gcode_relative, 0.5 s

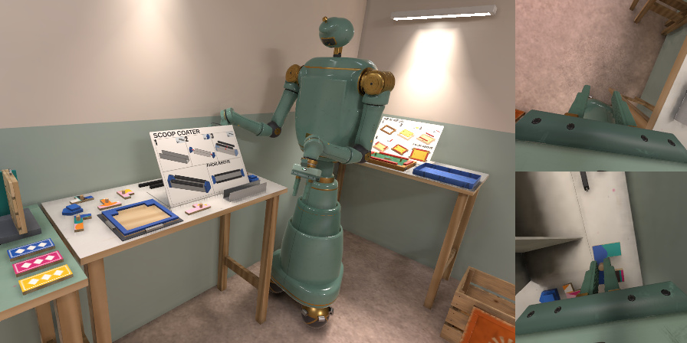R 481 -299 92, 26 3 -96, 13 -99 1, 11. L 383 194 48, 29 8 -95, 26 -97 0, 40. Base. Camera 1252 961 516, -60 -73 -32, -79 61 8

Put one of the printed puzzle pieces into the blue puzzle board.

T1 G91 G1 X-16.7 Y-0.2 Z1.6 A0.0 B0.0 C0.0 S0.1
